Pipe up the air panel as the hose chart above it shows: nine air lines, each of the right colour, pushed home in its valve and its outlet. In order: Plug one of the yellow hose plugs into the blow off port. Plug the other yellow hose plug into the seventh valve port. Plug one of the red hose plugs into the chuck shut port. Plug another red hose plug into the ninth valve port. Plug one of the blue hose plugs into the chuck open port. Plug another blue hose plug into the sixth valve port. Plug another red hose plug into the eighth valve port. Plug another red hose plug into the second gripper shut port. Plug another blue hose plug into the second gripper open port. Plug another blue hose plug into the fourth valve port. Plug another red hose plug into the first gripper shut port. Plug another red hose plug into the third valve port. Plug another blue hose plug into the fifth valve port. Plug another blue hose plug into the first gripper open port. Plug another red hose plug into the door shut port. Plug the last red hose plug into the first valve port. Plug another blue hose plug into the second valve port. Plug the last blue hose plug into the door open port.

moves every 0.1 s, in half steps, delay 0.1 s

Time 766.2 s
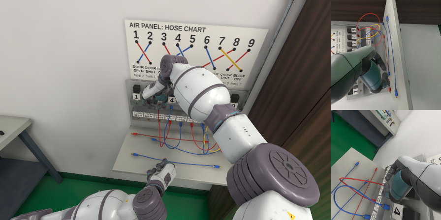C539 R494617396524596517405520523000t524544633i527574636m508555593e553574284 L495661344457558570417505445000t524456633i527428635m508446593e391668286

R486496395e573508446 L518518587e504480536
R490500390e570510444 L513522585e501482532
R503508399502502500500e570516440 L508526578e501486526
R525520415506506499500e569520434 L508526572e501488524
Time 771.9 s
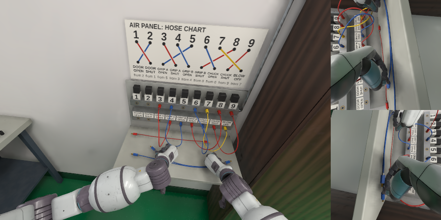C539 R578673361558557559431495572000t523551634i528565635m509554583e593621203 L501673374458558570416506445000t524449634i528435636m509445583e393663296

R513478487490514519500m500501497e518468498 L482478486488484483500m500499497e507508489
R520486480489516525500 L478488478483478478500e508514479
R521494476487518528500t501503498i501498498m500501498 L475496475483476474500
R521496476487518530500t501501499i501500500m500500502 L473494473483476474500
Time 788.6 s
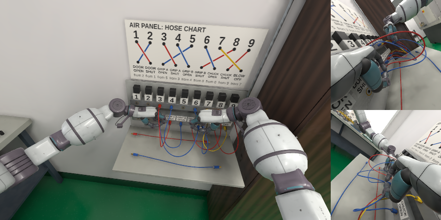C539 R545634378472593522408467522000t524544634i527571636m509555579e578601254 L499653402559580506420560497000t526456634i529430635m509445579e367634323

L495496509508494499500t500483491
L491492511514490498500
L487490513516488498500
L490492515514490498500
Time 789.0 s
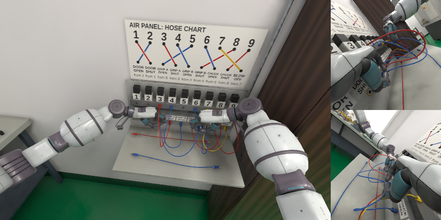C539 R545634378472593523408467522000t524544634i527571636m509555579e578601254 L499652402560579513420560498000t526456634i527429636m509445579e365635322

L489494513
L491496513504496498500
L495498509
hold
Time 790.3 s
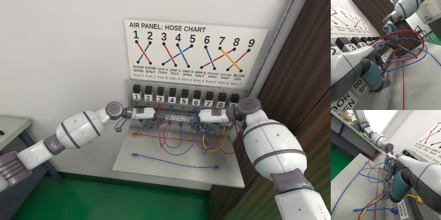C539 R545635378472593522408467522000t524544634i527571636m509555579e578601254 L498651401560578516421561497001t526457634i527428637m509445579e362635320

L500502486494504501500t499502499m500501508
Lt498500499i500499499m500502509
L500500500m500500508
Lt499499500m500500506
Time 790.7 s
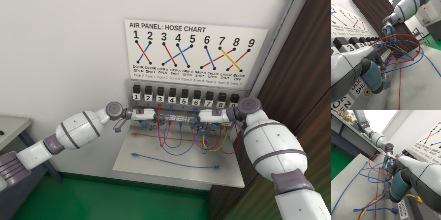C539 R545635378472593522408467522000t524544634i527571636m509555579e578601254 L498652398560579512421561497004t525460633i526424636m509447587e361635320

Lm500499504
hold
Lt499497500i500504500
Lt500495500i501505500m500500501
Li501505500
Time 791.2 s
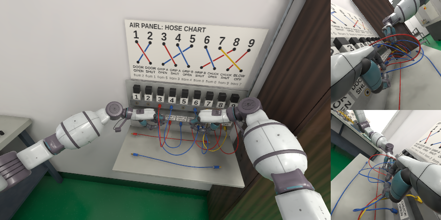C539 R545635378472593522408467522000t524544634i527571636m509555579e578601254 L498652398560579512420561497003t525459633i526425636m509446592e361635320

L502500502t500496500i501505500
L502500502500502500500t500497500i501505500
Lt499497500i500505500
L500500504t500496500i501505499
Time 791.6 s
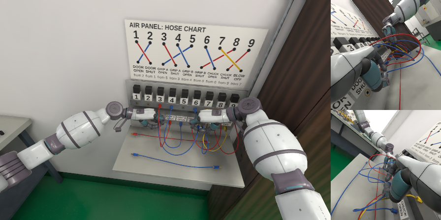C539 R545635378472593522408467522000t524544634i527571636m509555579e578601254 L498652398560579511420561497000t524454633i528431636m509446593e362635320

L501500510t500496500i501505499
L500498516t500495500i501505499
L500500522t499499499i500502499
Rt501504498i501495496 L499500526t499494497i500505497m500500497
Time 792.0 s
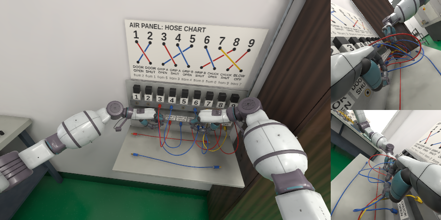C539 R545634378472593523408467522000t524544634i527571636m509555579e578601254 L498652399560579511420561498000t526452634i528435636m509446593e363635320

L498502532t499491495i501508495m500501496
L496502535t498494497i500505497
Li501504498m500500496
L496502535
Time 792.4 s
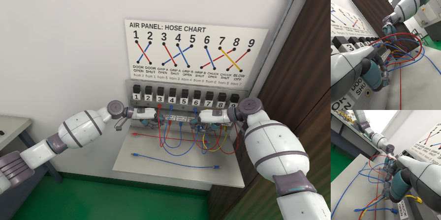C539 R545634377472593523408467522000t524544634i527571635m509555579e578601254 L499652399560579510420560498000t527453634i528436635m509447589e364635321

hold
hold
hold
L497500530
L495498531
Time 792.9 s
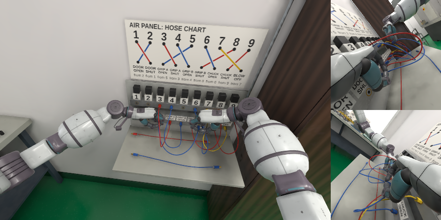C539 R545634377472593523408467522000t524544634i527571635m509555579e578601254 L498652400560579511420560498000t527453634i529436635m509446587e364635321

hold
L497498528500498500500
hold
hold
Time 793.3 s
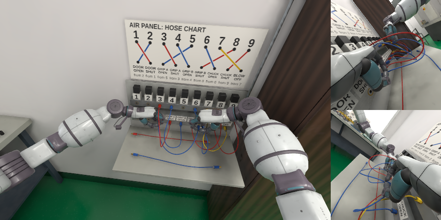C539 R545634377472593523408467522000t524544634i527571635m509555579e578601254 L498651401560579511420560498000t527453634i529436635m509446587e364635321

L498502520i500504498e501492508
L498502518t497497499i499501499m500500501
L497500512t497502499i498494500m500500504
L497500508t497505500i498490500m500500506
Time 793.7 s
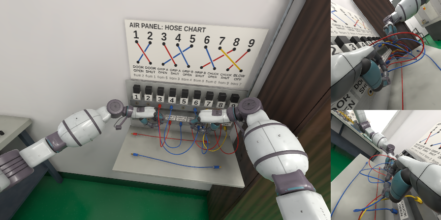C539 R545634377472593523408467522000t524544634i527571635m509555579e578601254 L498651401560579511420560498000t527453634i528435635m509446587e363634321

L496498504t498506500i499490500m500501504
R498500502 L494494499t497506500i498490501m500500503
R496490502e504490500 L487488493t497504500i499497500
R492476503e504484502 L479478488t499501500
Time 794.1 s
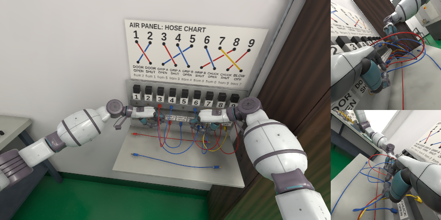C539 R545634378472593522408467522000t524544634i527571635m509555579e578601254 L497651401560579512420560497002t525458633i527425635m509447592e362634321

R487452506e503478506 L462472486i500501500
R481440508e501474510 L443476480
R473432515e498470516 L426484472
R466434520e492470521 L417490461
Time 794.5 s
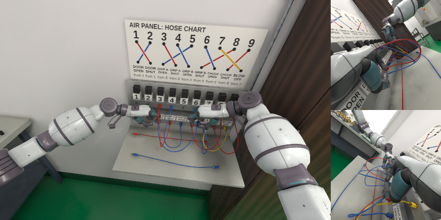C539 R542626379472593523408467522000t524544634i527571635m509555579e579597256 L490646398560579512420560497004t524459633i526424635m509446593e354632319

R455448527e483474530 L414496447
R449468532e474482535 L416498435500500500500
R450492538498500500500e464488540 L428502431502498504500
R458508541498500500500 L443504436507494507500
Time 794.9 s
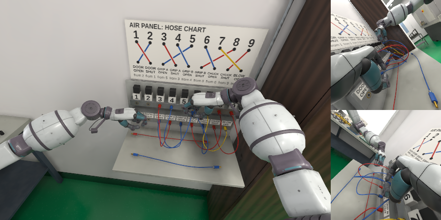C539 R534616384472593522408467522000t524544633i527571635m509555579e576592262 L473645388559579513420560497003t524459633i526424635m509446593e335628310

R472524539494498501500 L468510447511490513500
R484532536494498501500 L489514457516486518500
R493530529494498501500i501494497 L504512467518484518500e459420515
R496526523496498500500t500505498i501493496 L507510473516486516500e475440515
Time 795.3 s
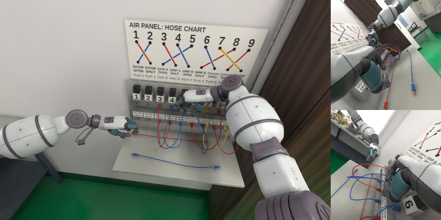C539 R527620392471594518408468522000t524544633i527571635m509555579e566590271 L464647377551583523416553495003t524459633i526425635m509446593e320616304

R498520518496500500500t501507497i502492495 L507510475516488514500e494494499
R496516515496500498500t500504499i501494497m500501499 L509514471516488516500e511556475
R497512512i501495497 L509514471518484518500e526592459
R497502508i501494497 L509512473522480522500e537600456
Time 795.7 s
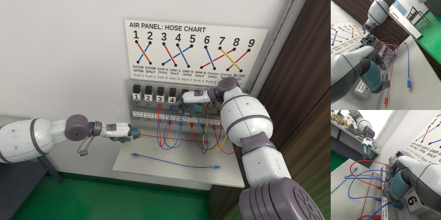C539 R526625396470594515408468523000t524544633i527571635m509556579e560589276 L465650372538585537410544493003t524459633i527425635m509446593e318614304

R500504502i501495497 L511518471525478523500e546598457
R502504500 L513520468525478525500e554594460
Rm500499501 L513520468525478525500
L511520469525478527500
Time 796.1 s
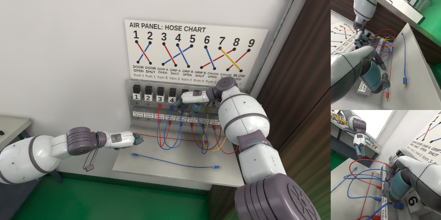C539 R526625397471595515408468523000t524544634i527571635m509556578e558589278 L466653367519582554406532486003t524459633i527425635m509446593e326633295

L511524469525476527500
L513522468525476525500
L514524466523478526500
L513522468523478528500
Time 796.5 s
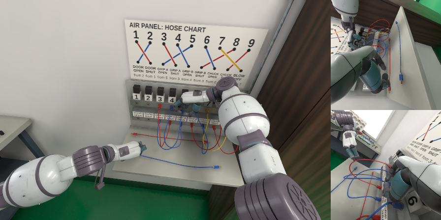C539 R526625397471595515408468523000t524544634i527571635m509555579e558588278 L467657361496572569405519475003t524459633i527425635m509446593e339649288

L513522470523478526500
L511520475521482522500
L508516481514488517500
L505510487507492511500
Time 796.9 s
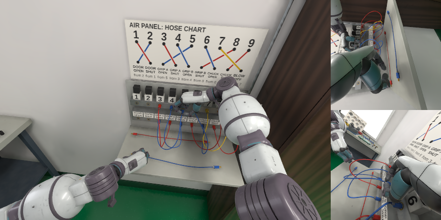C539 R526625397471595515408468523000t524544634i527571635m509555579e558588278 L469660356475559577407509463003t524459633i527425635m509446593e352660281

hold
hold
hold
R500496504
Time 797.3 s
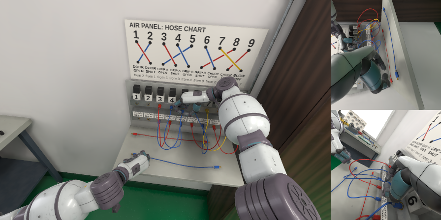C539 R526625397471595515408468523000t524544634i527571635m509555579e558588278 L469661354470555578408506460003t524459633i527425635m509446593e355663279

R501494508498498500500
R501494510
R501496508
hold
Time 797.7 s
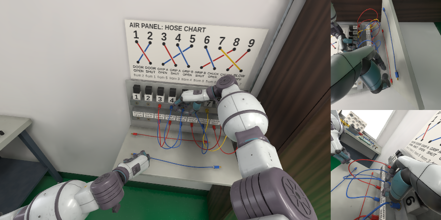C539 R526625398471595514408468522000t524544634i527571635m509555579e556586280 L469661354469555578408505460003t524459633i527425635m509446593e355663279

R500498502
R502498500
R502496500
R504496500
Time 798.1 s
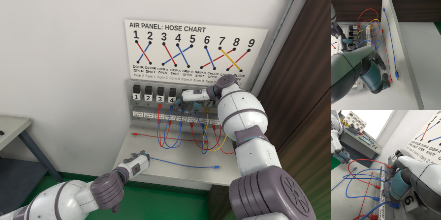C539 R527624399471595514408468522000t524544634i527571635m509555579e555586280 L469661354469555578408505460003t524459633i527425635m509446593e355663279

R504496500
R502498502t500505498i501494497
R498502502t501506497i501493496
R496506502t501505498i501494497m500501499
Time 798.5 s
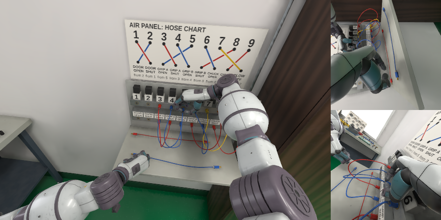C539 R527624399471595514408469522000t524544634i527571636m509555579e555585280 L469661354470555578408505460003t524459633i526425635m509446593e355663280

R494508501t501504498
R494508501
R496506500
R498502502
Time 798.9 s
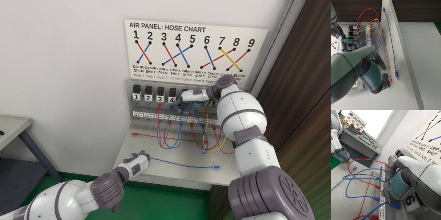C539 R526625399471595514408469522000t525544634i527571635m509556578e555586280 L469661354469555578408505460003t524459633i527425635m509446593e355663280

R502496502
R504494502
R504494502
hold
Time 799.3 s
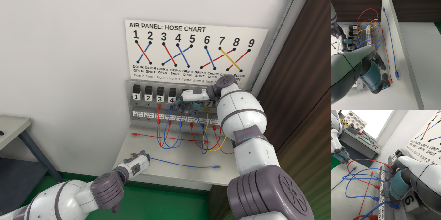C539 R526625399471595514408469522000t525544634i527571635m509556578e554586281 L469661354470555578408505460003t524459633i526425635m509446593e355663280

Rt499505498
hold
Rt499506498
Rt500506497i501493496
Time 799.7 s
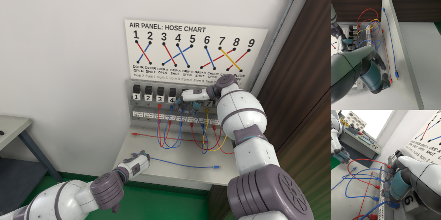C539 R526624399471595514408468522000t524544634i527571636m509556578e554585281 L469661354470555578408505460003t524459633i526425635m509446593e355663279

hold
hold
Rt501509496i502491495m500499501
Rt501510495i502490494
Rt501511495i502489494
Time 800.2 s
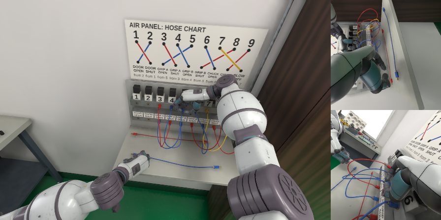C539 R526624399471595514408469522000t524544634i527571636m509555579e554585281 L469661354470555578408505460003t524459633i527425635m509446593e355663280

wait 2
R500500502
hold
R500498504
R502498504502500500500t501512494i503488492
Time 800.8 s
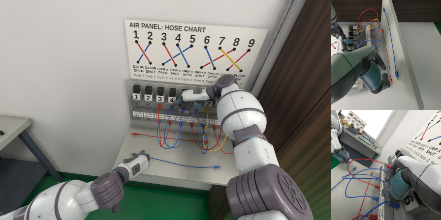C539 R526624399471595514408468522000t524544634i527571636m509555579e554585281 L469661354469555578408505460003t524459633i526425635m509446593e355663279

R503496506506502499500t501514493i503486491
R504496504512504499500t501516492i503485490
R502494504514506500500t501517491i503483489
R504494504514504500500
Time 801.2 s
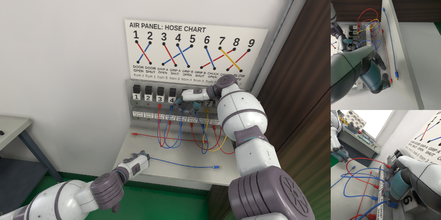C539 R527624400472594518408468522000t525544634i528571636m509555579e556587280 L469661354470555578408505460003t524459633i526425635m509446593e355663280

Rm500501499
R502496504504502500500
hold
R504496504
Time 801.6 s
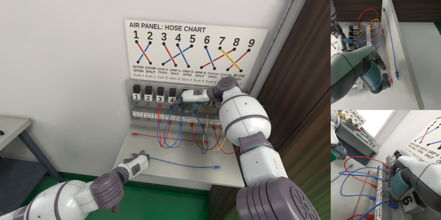C539 R526624400472593524408467522000t525544634i527571636m509556578e559590276 L469661354470555578408505460003t524459633i526425635m509446593e355663280

hold
hold
R505496508504500500500
R505494508506502499500
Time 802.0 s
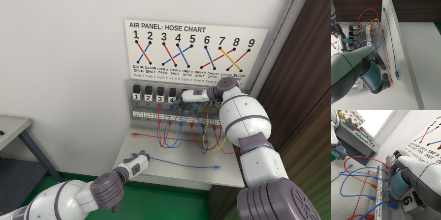C539 R527624400472593524408467522000t525544634i527571636m509556578e560590276 L469661354470555578408505460003t524459633i527425635m509446593e355663280

R507494509510504499500
R507494507512506499500e520504484
R507494507514506498500e524508479
R507492505516506498500
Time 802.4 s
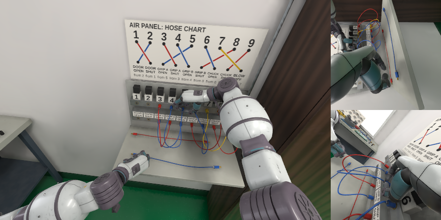C539 R527624401473592529408466522000t526544634i527571636m509556578e562591274 L469661354470555578408505460003t524459633i527425635m509446593e355663279

hold
hold
hold
hold
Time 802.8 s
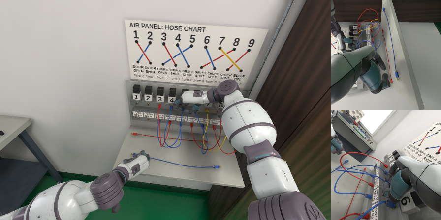C539 R527623402475590535408466521000t526544634i527571636m509556578e565594271 L469661354470555578408505460003t524459633i526425635m509446593e355663280

R504496504t499514493i503487492
R504498502t500505498i501495498
R504498500t500499500i500501500
R502498496500500500500
R499500490494498501500t500499500
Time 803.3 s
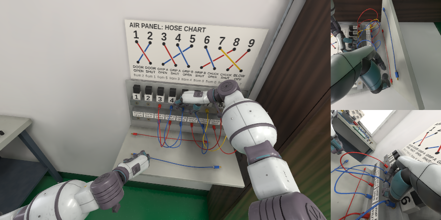C539 R527623401475590536409466522000t526543634i527571636m509556578e565594270 L469661355470555578408505460003t524459633i526425635m509446593e355663280

R496504482486496502500t500498500i499501500
R496504478480494502500t500496500i499503500
R498504480482494502500t500497500i500504500m500499503
R501502488488496501500t499499499i500503499m500499507
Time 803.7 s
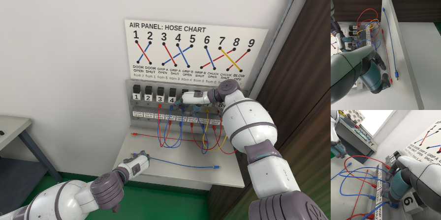C539 R527624398473592528408467522003t526541634i527573636m509556578e565593271 L469662354469555578408505460003t524459633i527425635m509446593e355663279

Ri500501499
Rm500500507
Rt499501500m500500507
Rt499502500i500498500m500499508
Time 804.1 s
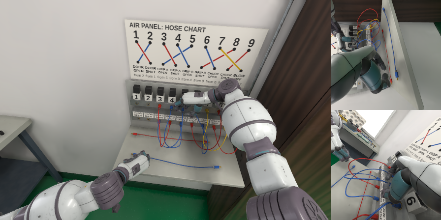C539 R527624396472593523408467522005t525540633i527576635m509555585e564592272 L469661354469555578408505460003t524459633i526425635m509446593e355663279

R498500500t499505500i500495500
Ri501495500
Rt500504500i501495500
R500498500t500503500i501495500
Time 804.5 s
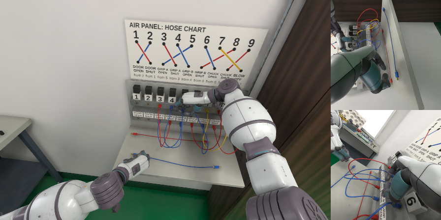C539 R527624396472593523408467522000t524544633i527572635m509554593e564592272 L469661354469555578408505460003t524459633i527425635m509446593e355663279

Rt500503500i500495500
R498498502t500504500i500496500
R499498508t500504500i500495500
R499498512t500505499i501495499
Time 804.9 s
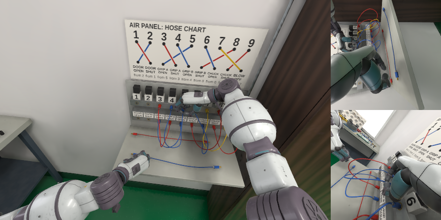C539 R527624396472593523408467522000t524547634i528567636m509554593e564592272 L469661354470555578408505460003t524459633i527425635m509446593e355663279

R502498516t500501499i501499499
R504500520t500505497i501496497m500500498
R505500524t500508496i501493496m500499496
R503500524t500510495i501491495
